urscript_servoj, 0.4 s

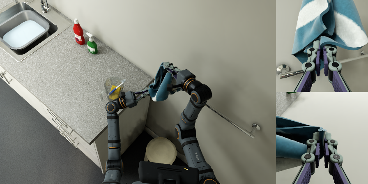R joints 77 -8 103 18 -108 97, 594 -85 533, 85 43 -30, 34 0 94, 4. L joints 34 -5 85 102 -69 113, 600 -20 316, 17 -89 42, -98 -19 -1, 3. Torso joints 706. Camera -105 162 1505, 50 -8 -86, -9 -100 5
servoj([1.3509, -0.1374, 1.7917, 0.3203, -1.8895, 1.6896]) # right
rq_move(244) # right
servoj([0.5976, -0.0952, 1.4840, 1.7886, -1.2011, 1.9639]) # left
rq_move(249) # left
set_torso([0.706])

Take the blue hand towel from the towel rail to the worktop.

servoj([1.2456, -0.0206, 1.9419, 0.5364, -1.9281, 1.7061]) # right
rq_move(255) # right
servoj([0.7635, 0.1001, 1.5748, 1.8659, -1.2798, 2.2947]) # left
rq_move(255) # left
